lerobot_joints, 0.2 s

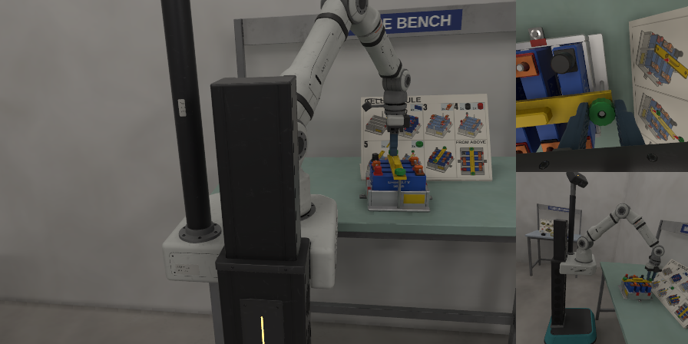R joints 31 39 94 0 47 -120, 556 -298 124, 0 0 -100, 100 -3 0, 29. Torso joints 573. Base. Camera -898 -154 532, 93 20 -31, 19 -98 -6
{"j1.pos": 31.1, "j2.pos": 38.9, "j3.pos": 93.8, "j4.pos": 0.4, "j5.pos": 47.3, "j6.pos": -119.5, "grip.pos": 26, "t1.pos": 573.0, "forward.pos": 0.0, "left.pos": 0.0, "turn_left.pos": 0.0}

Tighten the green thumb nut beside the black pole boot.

{"j1.pos": 31.1, "j2.pos": 39.0, "j3.pos": 93.6, "j4.pos": 0.3, "j5.pos": 47.2, "j6.pos": -89.0, "grip.pos": 0, "t1.pos": 573.0, "forward.pos": 0.1, "left.pos": 0.0, "turn_left.pos": 0.0}
